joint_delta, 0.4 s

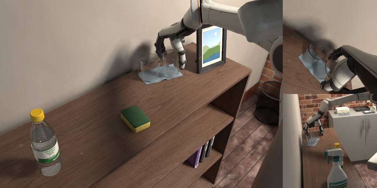R joints -21 15 90 -7 44 -34, 679 259 1021, 11 -13 -99, 79 62 0, 98, tips 21 6 177, 34 126 178, 9 126 178, -14 58 89, -31 57 79. Torso joints 423. Camera -340 378 1631, 79 0 -62, 3 -100 3

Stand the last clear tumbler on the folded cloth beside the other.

R500494483490527496501t500500500i500500500m500500500r500500504l501499504
